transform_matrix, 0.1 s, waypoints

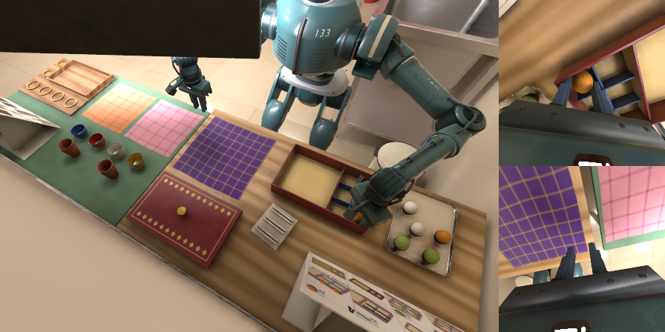R 382 -265 122, 0 0 -100, 0 -100 0, 26. L 475 380 49, 0 0 -100, -66 -75 0, 37. Base. Camera 860 268 785, -44 -31 -85, -51 86 -5
right matrix: 1.000 -0.001 0.000 0.382 -0.001 -1.000 -0.001 -0.265 0.000 0.001 -1.000 0.122; gripper: 0.026
left matrix: 0.750 -0.662 -0.001 0.475 -0.662 -0.750 -0.002 0.380 0.001 0.003 -1.000 0.049; gripper: 0.037
base: 0.000 0.000 0.000

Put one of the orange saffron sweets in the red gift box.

right matrix: 1.000 0.000 0.000 0.382 0.000 -1.000 0.000 -0.265 0.000 0.000 -1.000 0.121
left matrix: 0.754 -0.656 -0.003 0.474 -0.656 -0.754 0.002 0.380 -0.004 0.000 -1.000 0.041; gripper: 0.033
